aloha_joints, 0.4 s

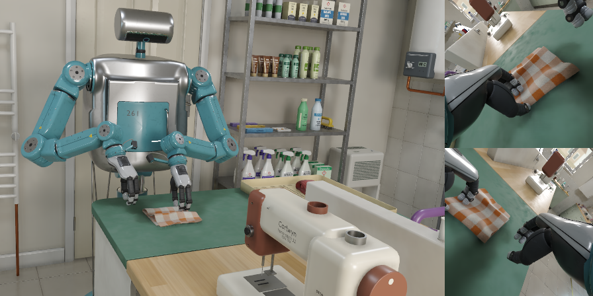R joints 26 29 -40 121 17 -85 41, 437 -127 919, -1 6 -100, 99 17 0, 32, tips 15 23 125, 21 70 125, 4 70 125. L joints 35 17 -63 109 0 -94 69, 428 48 876, 1 -1 -100, -99 -10 -1, 31, tips 15 -23 124, 21 -69 125, 4 -70 125. Torso joints 366. Base. Camera 1838 -492 1417, -88 43 -21, 42 90 7
[0.613, 0.298, -1.102, 1.908, 0.000, -1.640, 1.208, 0.33, 0.015, -0.023, 0.124, 0.021, -0.069, 0.125, 0.004, -0.070, 0.125, 0.451, 0.507, -0.698, 2.120, 0.290, -1.477, 0.718, 0.33, 0.015, 0.023, 0.125, 0.021, 0.070, 0.125, 0.004, 0.070, 0.125, 0.366, 0.000, 0.000, 0.000]

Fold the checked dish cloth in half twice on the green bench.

[0.610, 0.298, -1.104, 1.899, 0.003, -1.634, 1.208, 0.24, 0.015, -0.028, 0.124, 0.021, -0.065, 0.125, 0.004, -0.066, 0.125, 0.452, 0.507, -0.698, 2.119, 0.291, -1.477, 0.717, 0.34, 0.015, 0.023, 0.125, 0.021, 0.070, 0.125, 0.004, 0.070, 0.125, 0.365, 0.000, 0.000, 0.000]
